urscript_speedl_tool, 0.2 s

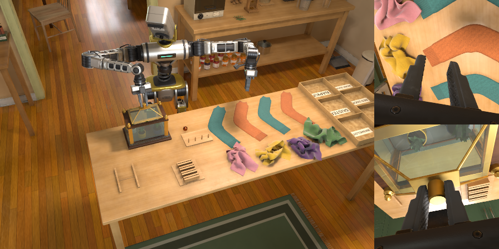R -218 1195 1401, 15 92 -38, 94 -1 34, 21. L 387 1131 1494, -3 95 -30, 5 30 95, 30. Base. Camera 1449, 2 69 72, 100 -3 0

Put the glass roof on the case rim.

speedl(in_tool([0.013, 0.001, 0.019, 0.00, 0.00, 0.00]), a=5) # right
rq_move(255) # right
speedl(in_tool([0.000, 0.000, 0.000, 0.00, 0.00, 0.00]), a=5) # left
rq_move(186) # left
set_base([0.000, 0.000, 0.00])
